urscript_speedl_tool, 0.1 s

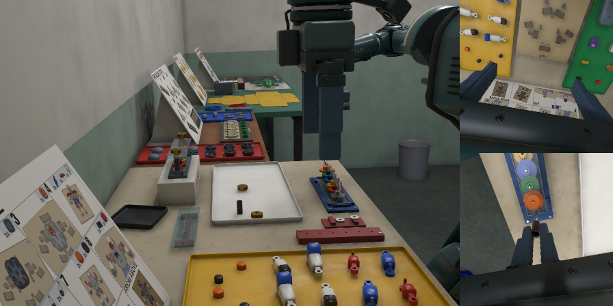R 239 300 1245, 0 100 0, -100 0 -2, 11. L 94 124 527, 0 100 0, -1 0 -100, 110. Base. Camera 429, -1 26 97, 100 4 0

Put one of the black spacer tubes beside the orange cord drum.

speedl(in_tool([0.001, -0.004, 0.013, 0.00, 0.00, 0.00]), a=5) # right
rq_move(255) # right
speedl(in_tool([0.000, 0.000, 0.000, 0.00, 0.00, 0.00]), a=5) # left
rq_move(0) # left
set_base([0.000, 0.000, 0.00])
